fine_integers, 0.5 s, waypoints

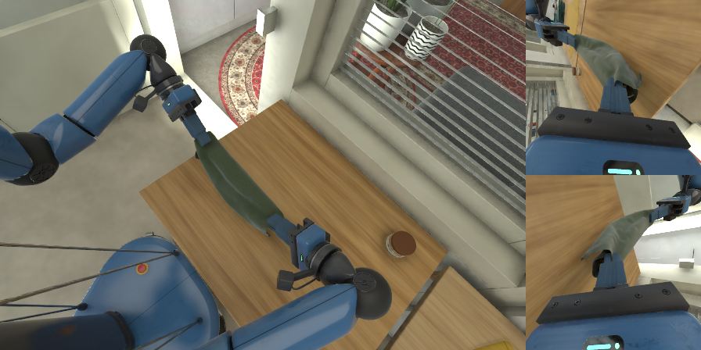R 456 -133 121, 0 84 -54, 17 53 83, 2. L 455 134 120, 0 -84 -54, -17 53 -83, 2. Base. Camera 293 -200 679, 35 27 -90, 76 -65 9
45597,-13272,12124,-2321,-26718,-14652,196,45529,13414,12032,2323,-26713,14624,197,0,0,0

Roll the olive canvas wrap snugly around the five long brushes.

47168,-13298,9992,-2766,-26562,-14482,247,47060,13545,9966,2741,-26620,14476,92,-3,-3,0
